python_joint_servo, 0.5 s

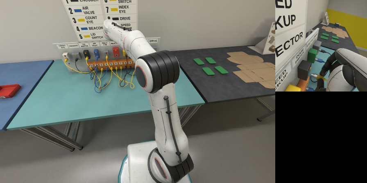R joints -20 26 71 -74 100 95, 732 59 990, 36 -4 -93, -6 -100 2, 0, tips 25 51 154, 26 80 156, 9 64 89, -15 60 80, -31 59 73. Torso joints 343. Base. Head -8 49. Camera 19 146 1407, 65 -9 -75, -14 -99 0
arm.servo_j([-0.342, 0.449, 1.243, -1.292, 1.750, 1.651])
arm.gripper.move(0.000)
arm.move_thumb(0.025, 0.051, 0.154)
arm.move_index(0.026, 0.080, 0.156)
arm.move_middle(0.009, 0.064, 0.089)
arm.move_ring(-0.015, 0.060, 0.080)
arm.move_little(-0.031, 0.059, 0.073)
torso.move(0.343)
base.move(0.000, 0.000, 0.000)
head.move(-0.135, 0.849)

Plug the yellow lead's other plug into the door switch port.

arm.servo_j([-0.340, 0.461, 1.222, -1.293, 1.757, 1.631])
arm.move_thumb(0.026, 0.060, 0.150)
arm.move_index(0.028, 0.071, 0.151)
arm.move_middle(0.009, 0.064, 0.090)
arm.move_ring(-0.015, 0.061, 0.079)
arm.move_little(-0.030, 0.059, 0.072)
head.move(-0.133, 0.849)
